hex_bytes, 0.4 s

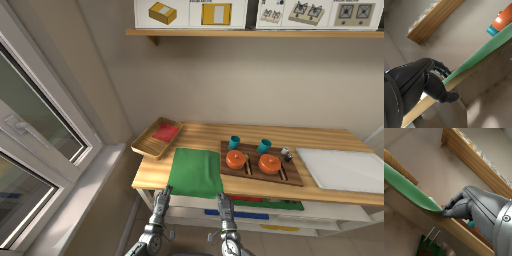R 131 663 246, -3 57 82, -2 -82 57, 0, tips 10 34 106, 17 40 105, 2 42 106, -9 36 47, -18 35 43. L -114 683 265, 14 57 81, -11 82 -56, 44, tips 13 -12 104, 20 -68 106, 6 -68 105, -8 -34 56, -18 -33 50. Base. Head 4 42. Camera 1529, 0 67 74, 100 0 0

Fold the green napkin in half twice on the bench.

800800800800800800FFF8008008008008008008008008008008008008008008007E581B7CB8008008008567FF7D08048008008007F480A8028007FB7EE7F48007F9800800800800800
